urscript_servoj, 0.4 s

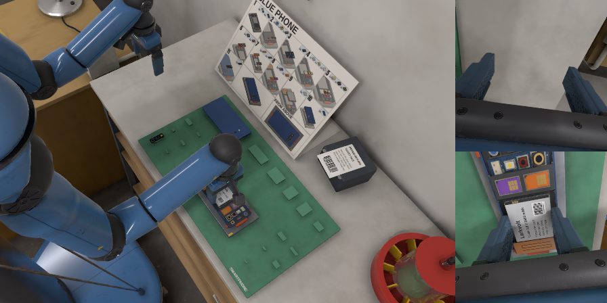R joints 1 3 100 0 -103 -87, 452 -223 46, 0 0 -100, -100 6 0, 53. L joints 0 16 99 0 -114 0, 520 216 132, 1 0 -100, 0 100 0, 94. Torso joints 780. Base. Camera 125 -563 1069, 35 36 -86, 78 -63 6
servoj([0.0194, 0.0504, 1.7477, -0.0028, -1.8016, -1.5263]) # right
rq_move(112) # right
servoj([-0.0015, 0.2725, 1.7335, -0.0026, -1.9925, -0.0002]) # left
rq_move(0) # left
set_torso([0.780])
set_base([0.000, 0.000, 0.0000])

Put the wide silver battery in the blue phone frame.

servoj([0.0194, 0.0498, 1.7336, -0.0028, -1.7859, -1.5262]) # right
rq_move(74) # right
servoj([-0.0016, 0.2730, 1.7326, -0.0028, -1.9923, -0.0002]) # left
set_base([0.000, 0.000, 0.0002])
